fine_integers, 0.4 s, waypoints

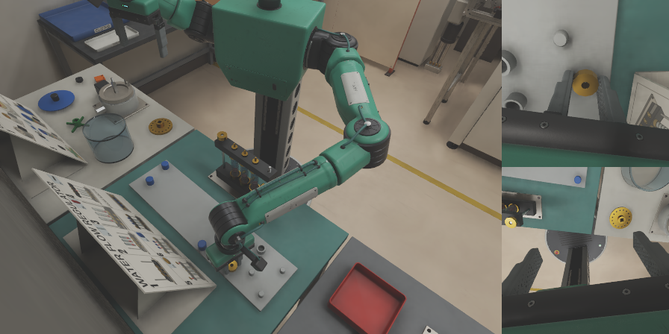R 471 -170 412, 0 0 -100, 0 -100 0, 110. L 738 205 23, 0 0 -100, 88 -48 0, 29. Camera 1052 388 826, -60 -26 -75, -42 91 2
47092,-17017,41159,31414,-6,-30,11000,73830,20488,2280,-26979,-16081,-26,2874

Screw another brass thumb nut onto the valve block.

47026,-15948,41173,31433,955,81,11000,73541,20419,4468,-26983,-16089,30,0
